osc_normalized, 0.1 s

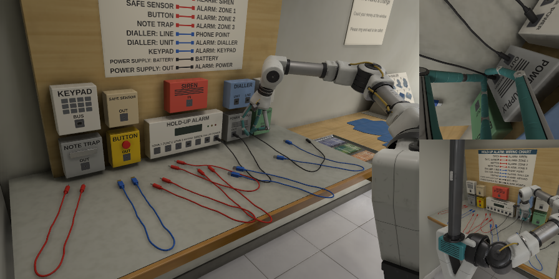R 712 -201 52, 33 -5 -94, 93 -13 34, 17, tips 0 -19 167, 8 -10 194, -6 -11 195. Base. Camera -26 717 495, 67 -63 -39, -67 -74 5

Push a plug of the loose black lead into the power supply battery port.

[0.012, -0.008, -0.003, 0.000, 0.000, 0.000, 0.91, 0.000, 0.000, 0.000, 0.000, 0.000, 0.000, 0.000, 0.000, 0.000, 0.000, 0.000, 0.000]
